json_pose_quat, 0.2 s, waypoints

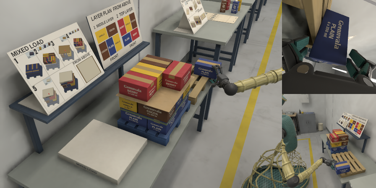R 768 -269 103, 85 -53 0, 0 1 100, 112. Base. Camera 65 1311 1040, 55 -61 -56, -74 -67 0
{"arm": {"position": [0.768, -0.269, 0.103], "rotation": [0.620, 0.616, 0.345, 0.342], "gripper": 0.112}, "base": [0.000, 0.000, 0.000]}

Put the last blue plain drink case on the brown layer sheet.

{"arm": {"position": [0.768, -0.269, 0.104], "gripper": 0.072}}
